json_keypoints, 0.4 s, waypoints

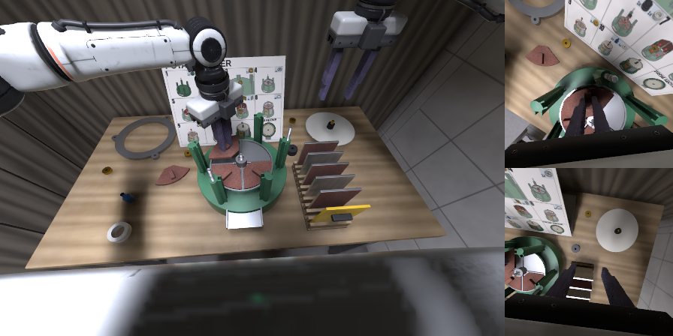R 555 -253 258, 0 0 -100, 2 -100 0, 62. L 488 60 147, 0 0 -100, 73 -69 0, 15. Base. Head -3 56. Camera 141 -4 526, 56 -3 -83, -5 -100 0
{"right": {"points": [555.2, -253.5, 377.8, 554.5, -212.5, 257.9, 556.0, -294.1, 257.8]}, "left": {"points": [488.0, 60.3, 266.7, 500.5, 47.9, 146.7, 474.6, 72.3, 146.8]}, "base": [0.0, 0.0, 0.000], "head": [-0.052, 0.977]}

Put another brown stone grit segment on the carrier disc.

{"right": {"points": [555.1, -253.5, 377.7, 554.4, -212.5, 257.8, 555.9, -294.1, 257.6]}, "left": {"points": [488.1, 60.4, 246.2, 495.1, 53.2, 126.2, 480.6, 66.9, 126.2]}, "base": [-0.1, 0.0, 0.000], "head": [-0.050, 0.976]}
